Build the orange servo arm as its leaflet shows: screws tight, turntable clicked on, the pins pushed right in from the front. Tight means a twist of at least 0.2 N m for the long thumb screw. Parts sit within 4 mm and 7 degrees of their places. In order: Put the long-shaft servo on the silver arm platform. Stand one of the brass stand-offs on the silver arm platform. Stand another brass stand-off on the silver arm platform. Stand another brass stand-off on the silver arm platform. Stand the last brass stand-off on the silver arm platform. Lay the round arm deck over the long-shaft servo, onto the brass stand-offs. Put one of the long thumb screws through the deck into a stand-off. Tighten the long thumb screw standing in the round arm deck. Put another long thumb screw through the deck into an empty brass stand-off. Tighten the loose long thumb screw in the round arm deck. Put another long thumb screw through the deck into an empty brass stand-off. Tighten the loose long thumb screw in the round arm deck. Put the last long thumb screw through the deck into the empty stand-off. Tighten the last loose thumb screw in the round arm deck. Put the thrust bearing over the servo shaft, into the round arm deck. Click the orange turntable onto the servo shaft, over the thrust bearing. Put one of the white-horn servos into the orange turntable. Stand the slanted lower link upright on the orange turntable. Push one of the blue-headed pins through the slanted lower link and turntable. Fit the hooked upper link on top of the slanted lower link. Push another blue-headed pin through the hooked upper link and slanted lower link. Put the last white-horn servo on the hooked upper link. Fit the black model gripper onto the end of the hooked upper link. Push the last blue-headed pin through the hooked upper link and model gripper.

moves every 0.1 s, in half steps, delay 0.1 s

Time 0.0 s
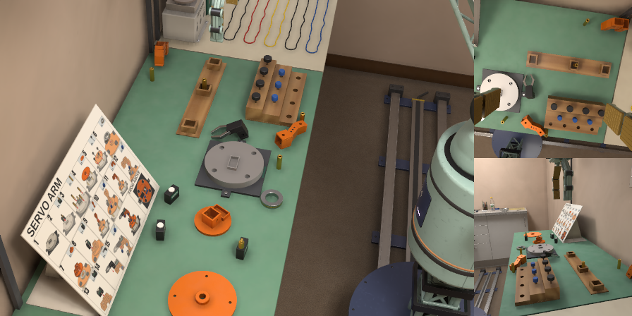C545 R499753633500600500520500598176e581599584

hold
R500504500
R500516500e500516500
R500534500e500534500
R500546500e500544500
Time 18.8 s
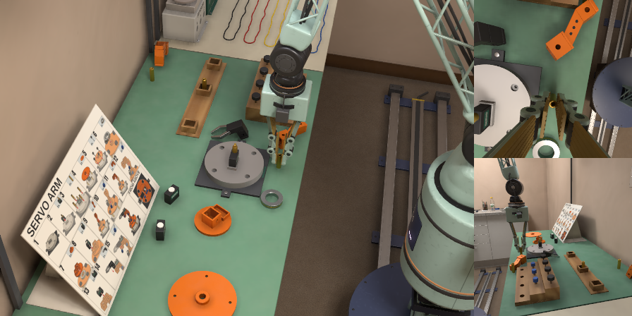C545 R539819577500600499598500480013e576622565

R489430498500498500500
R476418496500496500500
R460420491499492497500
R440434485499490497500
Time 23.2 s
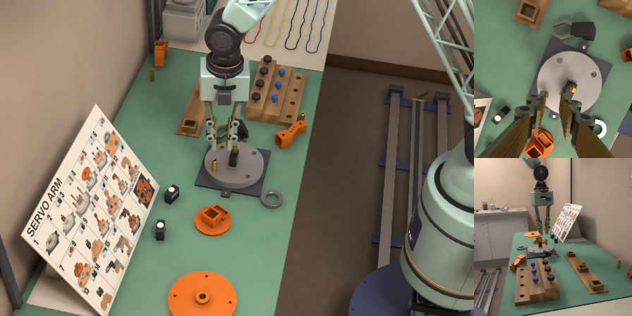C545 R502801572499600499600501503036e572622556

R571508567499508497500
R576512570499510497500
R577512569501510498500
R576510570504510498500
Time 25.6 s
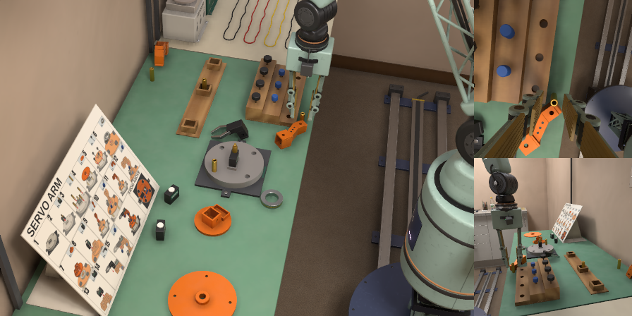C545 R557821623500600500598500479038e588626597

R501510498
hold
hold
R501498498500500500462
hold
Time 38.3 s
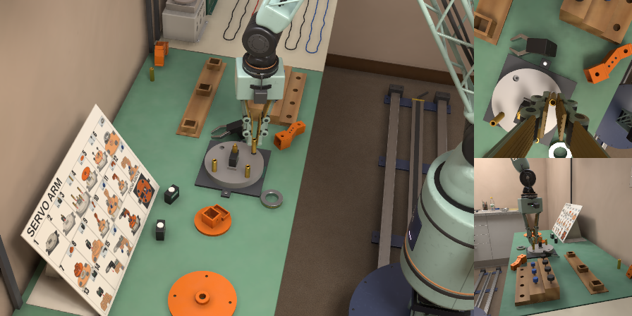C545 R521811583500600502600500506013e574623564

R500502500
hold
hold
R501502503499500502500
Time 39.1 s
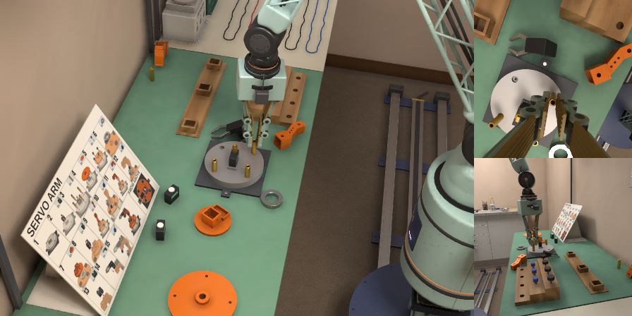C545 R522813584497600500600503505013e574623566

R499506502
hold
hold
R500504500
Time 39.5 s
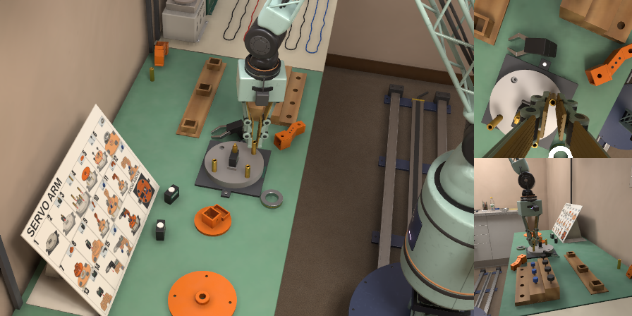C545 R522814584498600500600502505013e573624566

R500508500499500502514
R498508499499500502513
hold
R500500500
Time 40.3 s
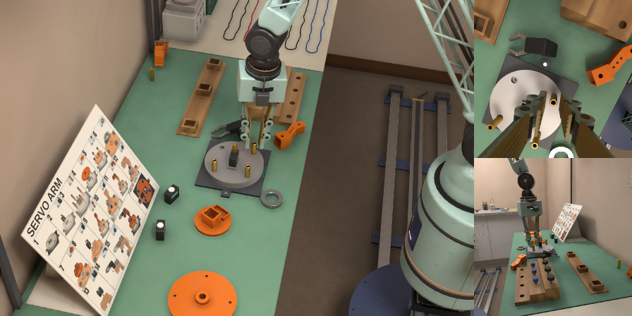C545 R521813584497600500600503505026e574623566

R490460515501496498512
R473464530502492501500
R459476545503488502500
R441494562504484500500
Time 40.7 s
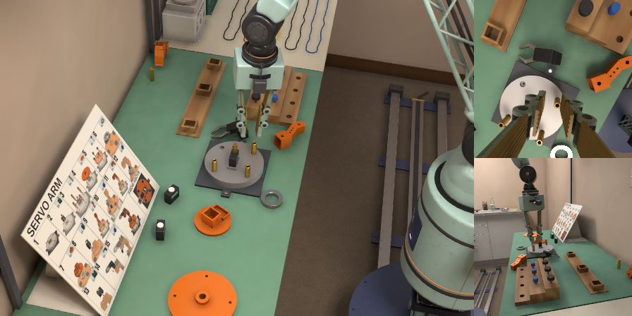C545 R516806590496600501599504511038e578621567

R432504573506482502500
R426510578506480502500
R426508578508478503500
R423508579508478505500
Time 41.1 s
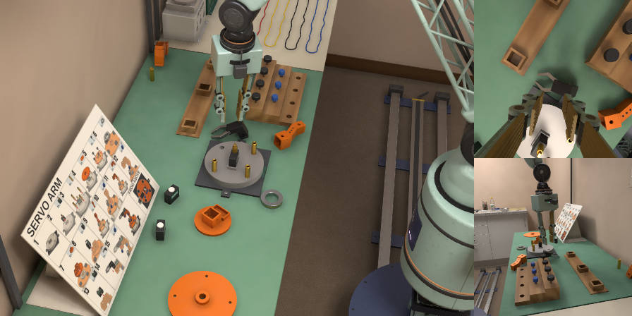C545 R501807607496600503596503527038e570628575

R423506579508480505500
R423508579508480505500
R427510577508480505500
R430508579510480507500
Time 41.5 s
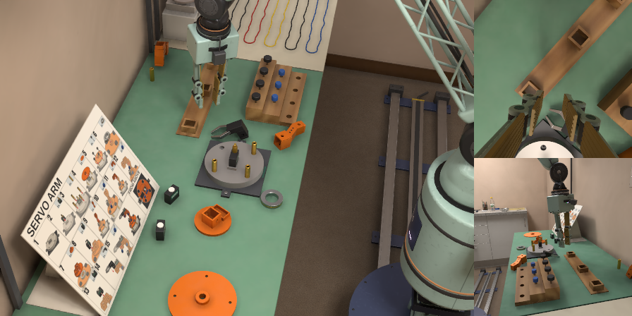C545 R484808624494600506591503541038e562637584

R430506579510478507500
R430508579510478507500
R432512580508480505500
R429510580508480505500
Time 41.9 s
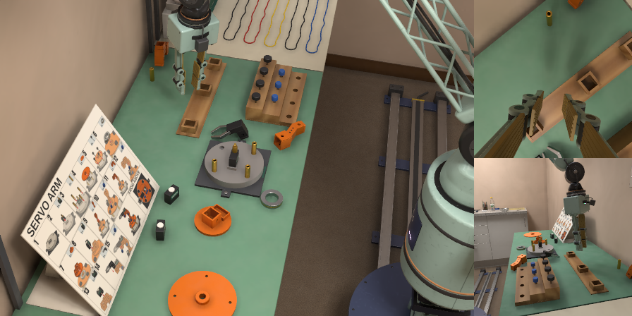C545 R470810641491599509583502556038e555647592

R425508580510480507500
R423508579510480507500
R425512575510480507500
R431512570508480505500
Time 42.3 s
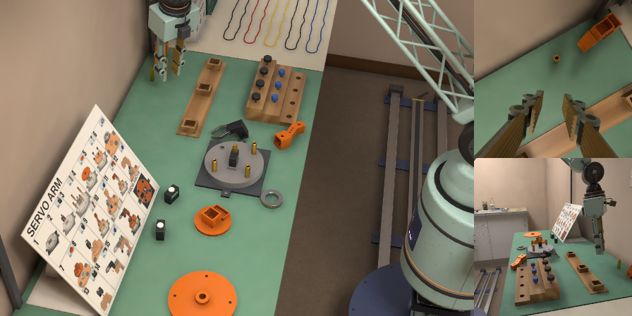C545 R454812658489599511573501568038e547659601

R441508562507484507500
R457504544507490507500
R474502526506492506500
R488502511
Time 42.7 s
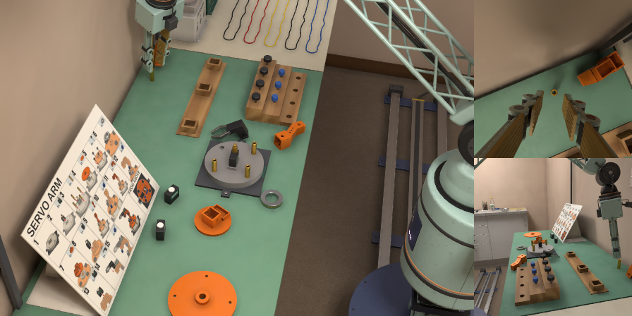C545 R444813668486598512567500575038e543668606

hold
hold
hold
R502512501
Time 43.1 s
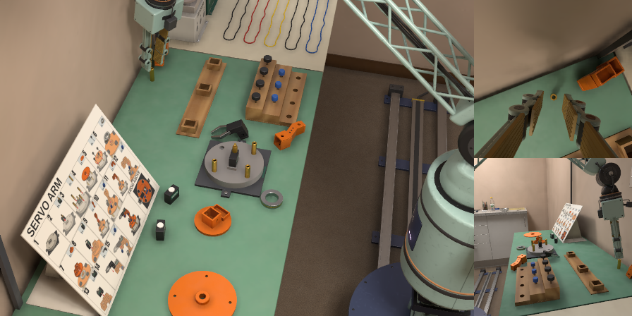C545 R444813668485598513566500575038e543667606

R503524502502500501500
R501536503
R496538502
R495532504
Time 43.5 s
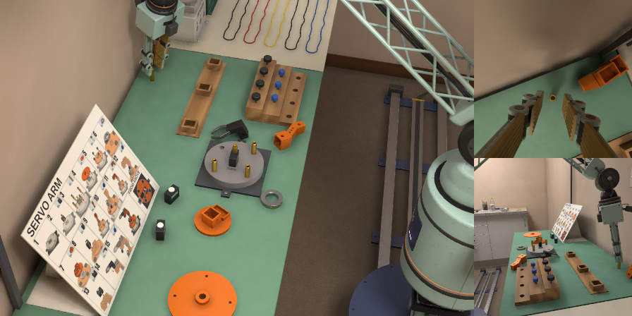C545 R444819669484598514566500575038e541671607

R496522502
R499508502
hold
hold
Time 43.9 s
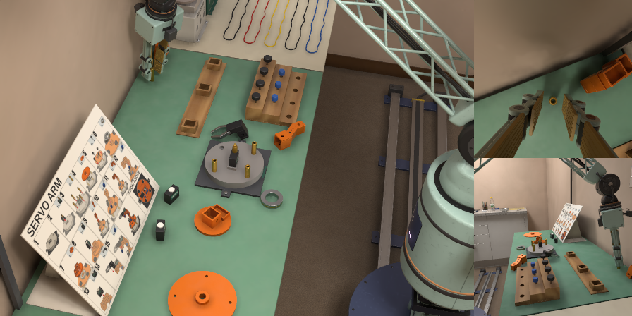C545 R443822669484598514566500575038e540673607

R500498500500502500462
hold
R500500500500500500500
hold
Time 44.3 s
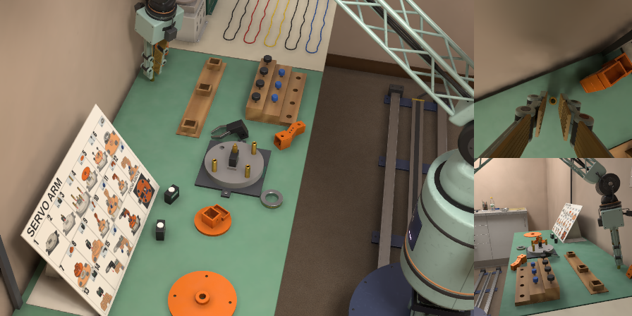C545 R443822669484598514567500574013e540673607

hold
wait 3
R499492502
R499482502
R503466499
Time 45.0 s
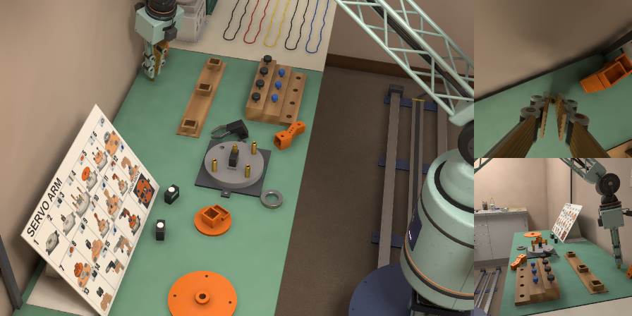C545 R443821669484598514567500575013e541672607

R507456493
R518454476500502500500
R527460458500504500500
R545476438501506498500
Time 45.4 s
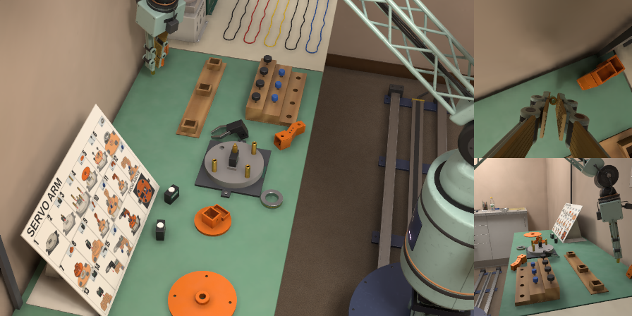C545 R446812666483598515567500574013e546662603

R556492424499508497500
R562498411499508497500
R563496405498508496500
R561496406496508495500
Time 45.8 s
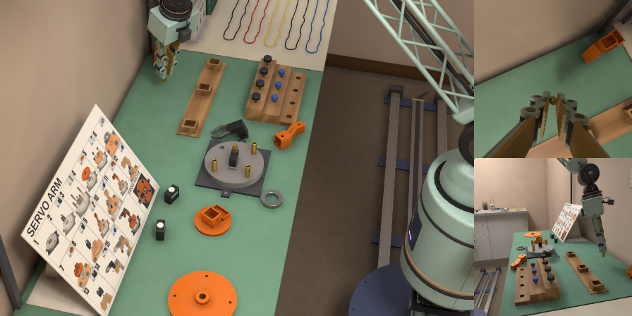C545 R458810649483597517571500570013e552649591

R561498409496508495500
R563498410496508495500
R564498408496508495500
R560502410495508497500
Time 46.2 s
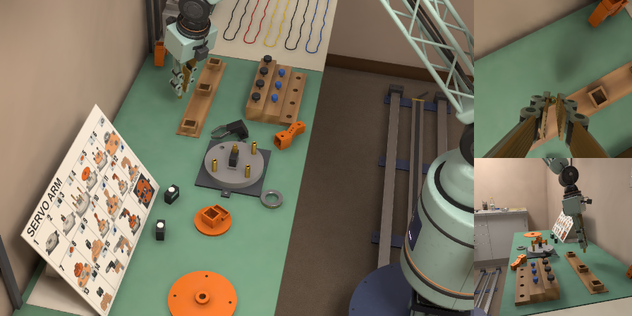C545 R472809628484597518576500565013e558638580

R561504413497508498500
R560500415498508496500
R558498414498508496500
R557500415498510496500
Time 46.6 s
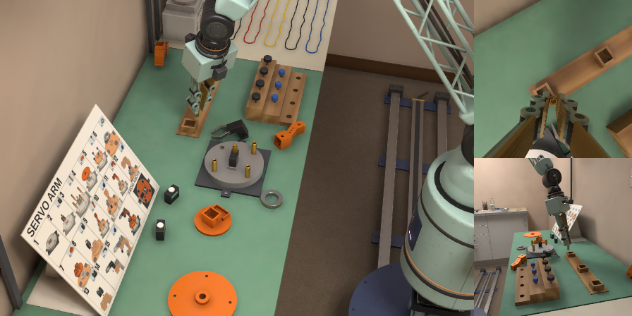C545 R484809609484597519579501561013e564631569

R556506420498508496500
R554512428496506495500
R547514438496506495500
R533514457
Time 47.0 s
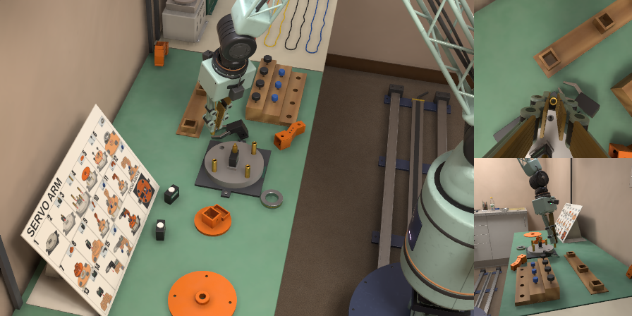C545 R496811592486597519583501556013e567627560

R517512478498502496500
R507510493
hold
hold
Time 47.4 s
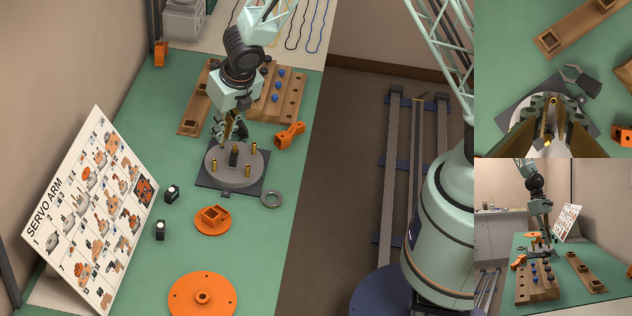C545 R500813588488598518584500555013e566627559

hold
R499504497498500499500
R499508494
R498512496
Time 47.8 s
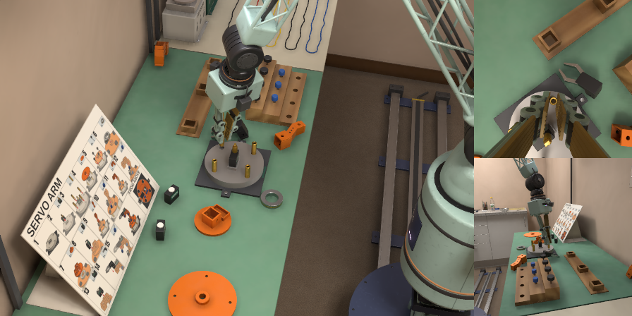C545 R500813587489598517584500555013e565628559

R497512498501500498500
R498512499
R501508498
R503508499
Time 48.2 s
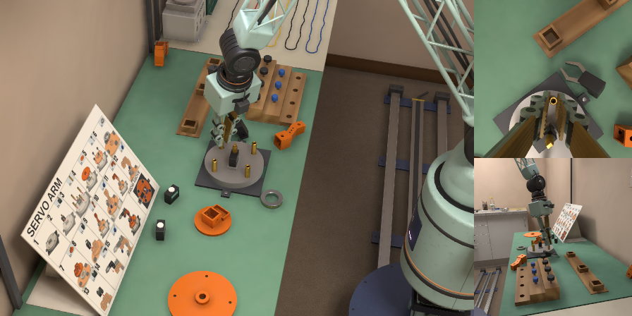C545 R499815587490598518584499555013e563629558

hold
hold
R502502501
R502494501
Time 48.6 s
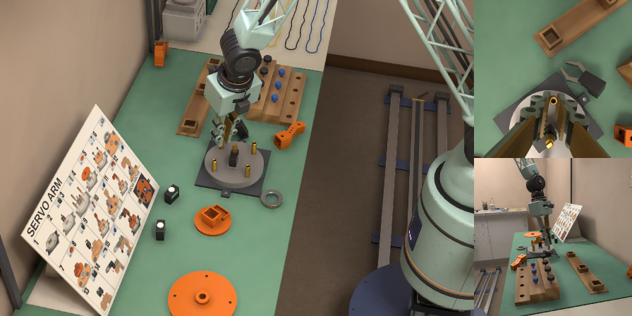C545 R500815587489598518584499555013e564629559

R502486501
R502482501
hold
hold
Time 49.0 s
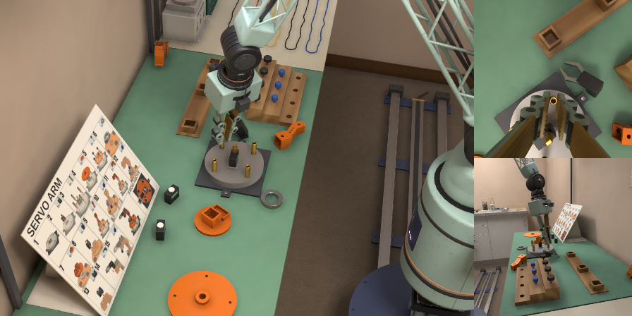C545 R500812587489598518584499555013e566627558

hold
hold
R499502502
R499508502497500501500
R499512502
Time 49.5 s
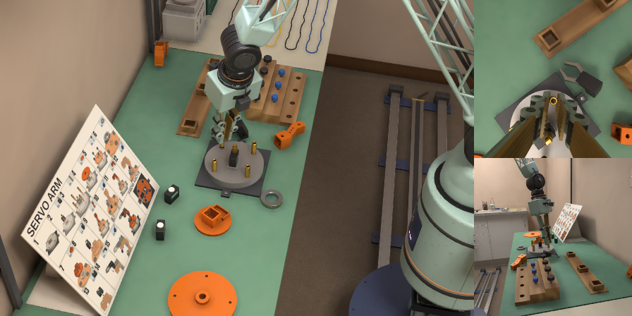C545 R500813587490598518584499555013e565628559

R499514502497500501500
R497512501
R497508501
R500504500
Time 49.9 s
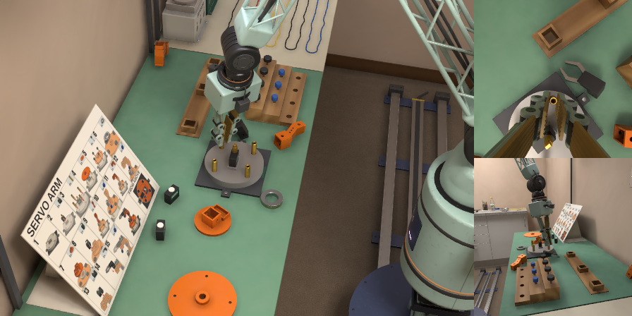C545 R500816587490598516584500555013e563629560

R500502500
hold
hold
R500504500
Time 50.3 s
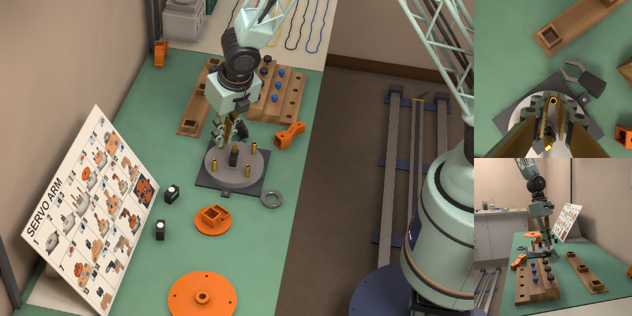C545 R500816587490598516584500555013e563629560

R500508500500500500515
R500506500500500500513
hold
hold
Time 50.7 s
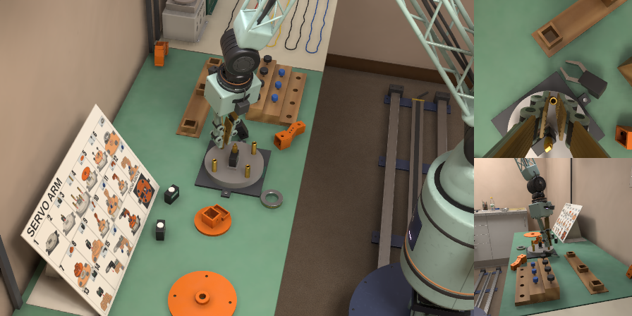C545 R500817587490598516584500555023e562630560

hold
R503492499
R503482499
R504466493
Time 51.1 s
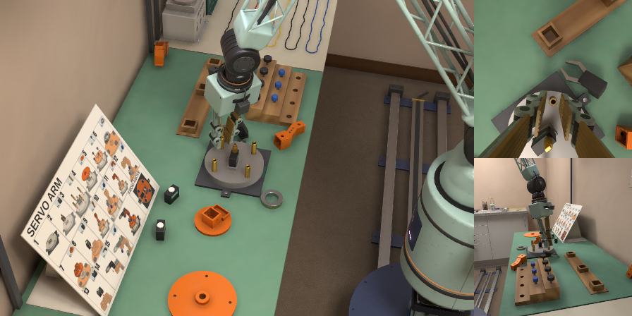C545 R500816587490598516584500555026e564629560

R505452489
R506438487
R505436484
R502450468
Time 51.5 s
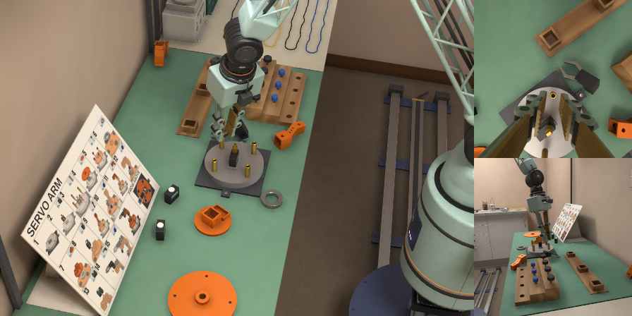C545 R501805585489598516584500555026e574621556

R500466448497498498530
R496490426496498495500
R493504412496498495500
R489516403495498497500
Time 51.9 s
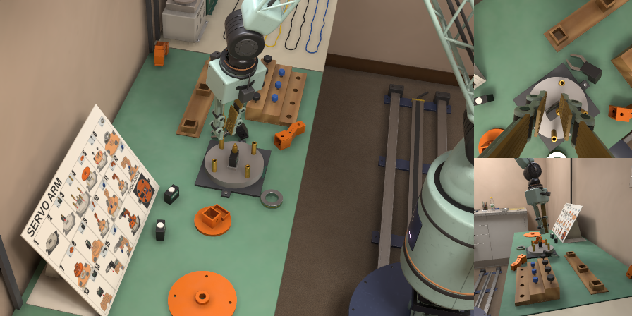C545 R501799572490598515583500556031e576619548

R490520401494498498500
R492522397492498497500
R492522395493496496500
R492520395493496496500
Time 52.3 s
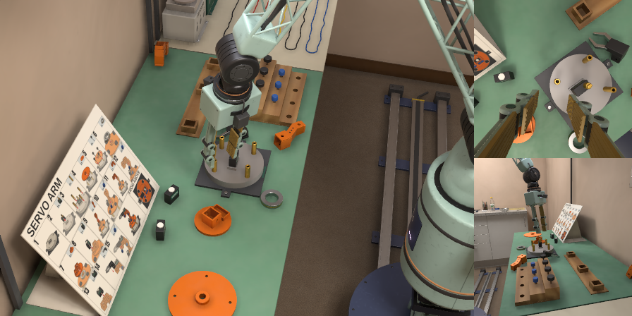C545 R499803551492599513582499557056e571622537

R490522394492498497500
R489524395492498497500
R489526395491496496500
R490526398
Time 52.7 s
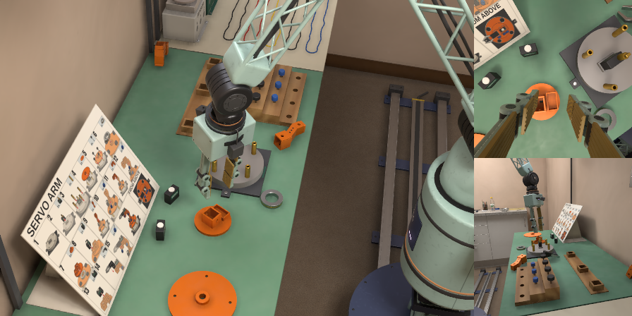C545 R496807528494599511581498558056e566626525

R492524397491498499500
R491524396489498498500
R490524398491496496500
R490526398492496497500
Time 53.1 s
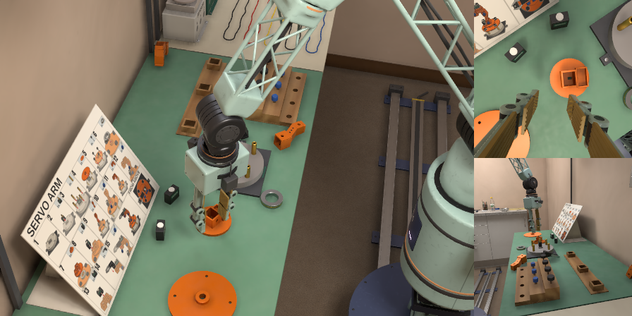C545 R494812506496600507580499559056e561631513

R490528398492498497500
R490526398491498499500
R490524398491498499500
R493518407492498497500
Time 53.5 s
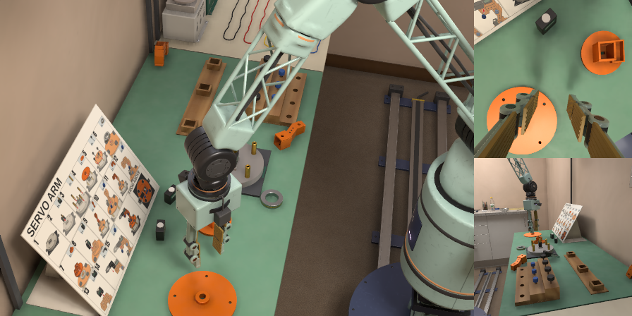C545 R491818484498600504579499561056e557637501

R494516420492498497500
R495512442
R495508463
R496504483494498501500
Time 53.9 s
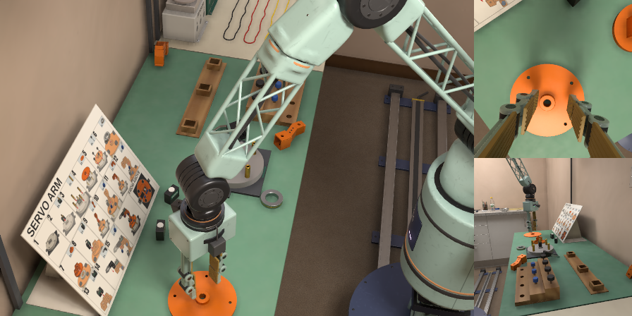C545 R490820469500600502579499562056e555641493

R499502494
hold
R500500500
R500500500
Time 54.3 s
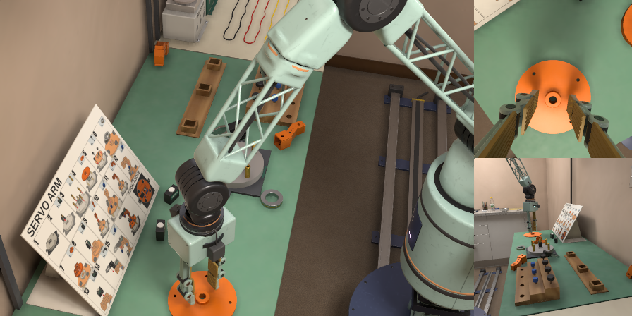C545 R490821467500600500578500562056e555641494

R502506497
R505514496
R505520496498502499500
R502524497
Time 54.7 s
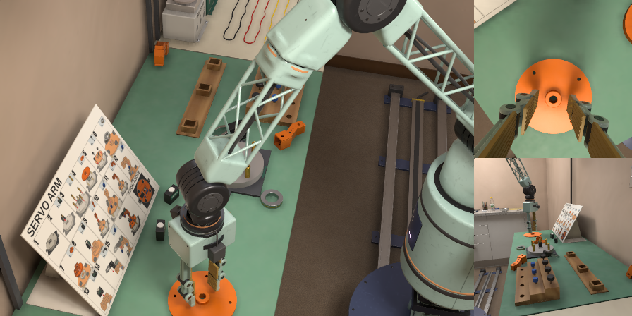C545 R490823467500600500578500562056e554642493

R501520498
R501512498
R503504499
hold
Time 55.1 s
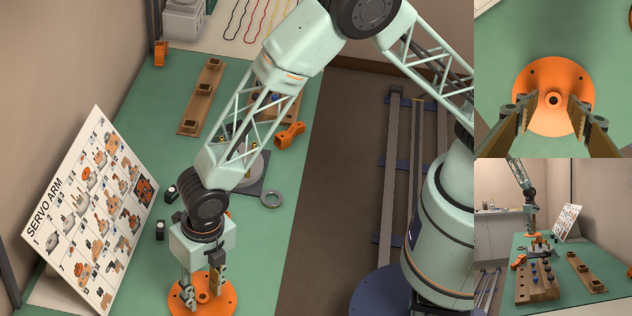C545 R491826466500600499579500562056e552644492

R500500500
R498500499500500500464
R500500500
hold
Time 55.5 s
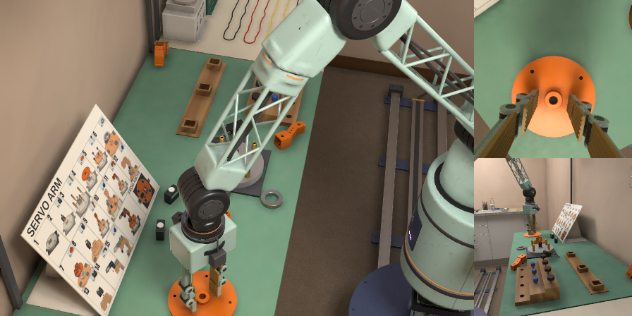C545 R491826466500600499579500562056e552644492

hold
hold
hold
hold
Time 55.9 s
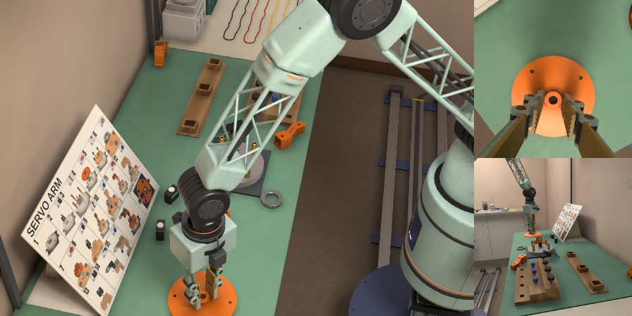C545 R491826466500600499579500562033e552644492

hold
R500492500
R502482501
R505466510500502500500
R508456524500506500500
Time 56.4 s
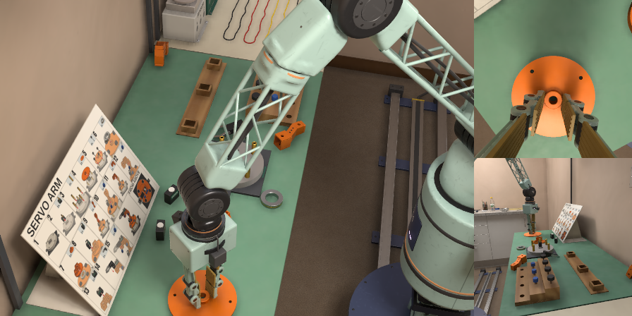C545 R491824467500600499579500562033e554641493

R509454549500512500500
R511460571501516498500
R514470592501520498500
R514476604501524498500
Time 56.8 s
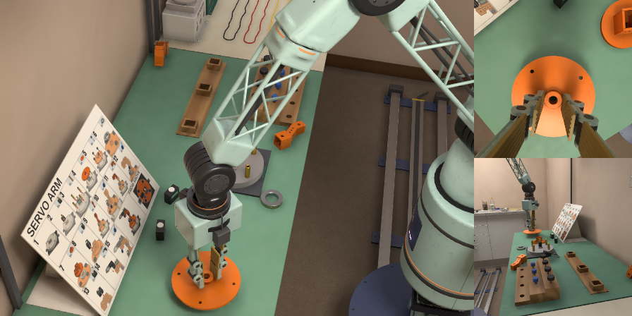C545 R494815479499600499584501554033e560634504

R514480607501524498500
R515482605504524498500
R514480604504524498500
R515478605504524498500
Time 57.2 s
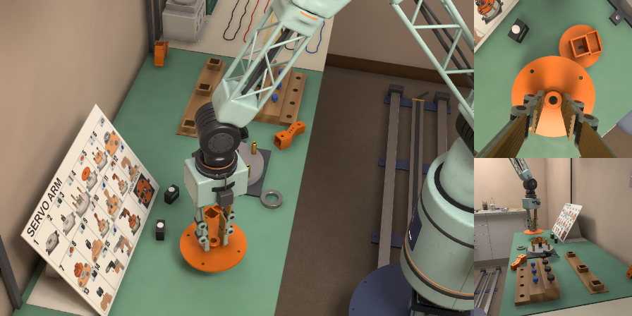C545 R497811502499600498593501537033e563628519

R517476603504524498500
R518474602504526498500
R514474604506526499500
R513478606504524498500
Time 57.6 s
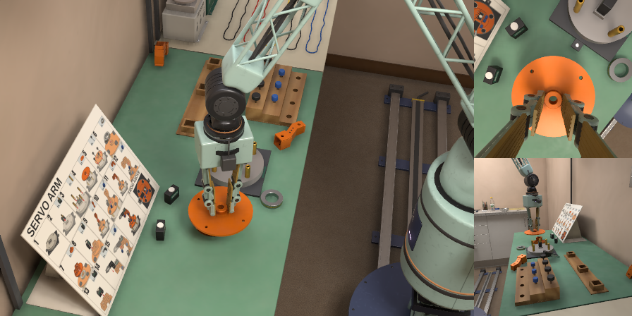C545 R501806524500600498598501519033e568624532

R512478607504524498500
R509478608504524498500
R511474609504524500500
R513476609504524500500
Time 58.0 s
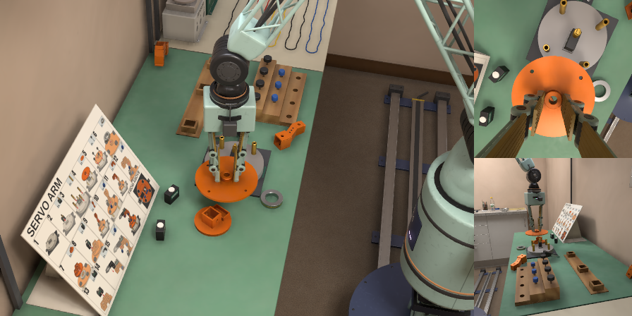C545 R503801548500600498600500501033e573621545

R518478605506524499500
R517484599504522498500
R514496578504518498500
R508510555506512499500
